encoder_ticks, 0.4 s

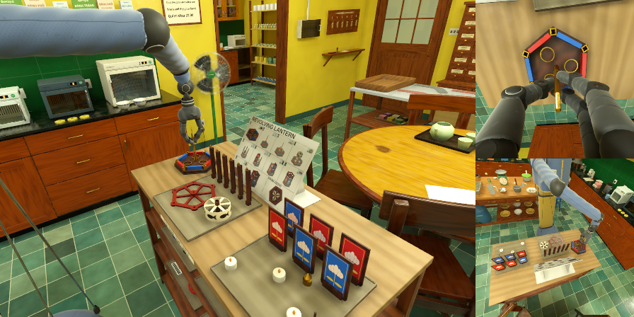R joints 90 1 -116 63 -67 10 -14, 887 93 140, 0 -2 -100, -98 20 -1, 0, tips 0 -9 175, 15 12 178, -15 2 174. Torso joints 895. Base. Camera 307 -1088 679, 52 72 -45, 80 -60 -5
3068,2061,731,2766,1281,2160,1885,0,0,-9,175,15,12,178,-15,2,174,895,0,0,2048

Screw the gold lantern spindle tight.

3015,2079,842,2735,1205,2079,2355,0,0,8,166,15,-5,170,-15,-5,170,895,0,0,2048
